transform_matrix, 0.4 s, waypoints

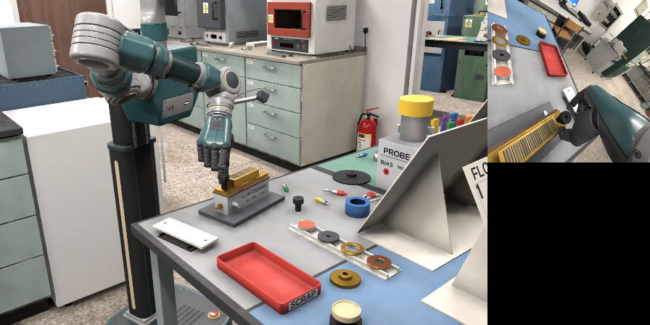R 437 -198 113, 0 0 -100, 45 -89 0, 23, tips 15 20 124, 15 73 125, 6 44 74, -9 40 65, -21 39 59. Base. Camera 1084 -1032 524, -54 77 -34, 82 57 -2
matrix: 0.894 0.449 -0.002 0.437 0.449 -0.894 -0.002 -0.198 -0.003 0.001 -1.000 0.113; gripper: 0.023; thumb: 0.015 0.020 0.124; index: 0.015 0.073 0.125; middle: 0.006 0.044 0.074; ring: -0.009 0.040 0.065; little: -0.021 0.039 0.059
base: 0.000 0.000 0.000

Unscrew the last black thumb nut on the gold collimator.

gripper: 0.014; thumb: 0.015 0.026 0.124; index: 0.015 0.064 0.125; ring: -0.010 0.040 0.065; little: -0.021 0.039 0.060
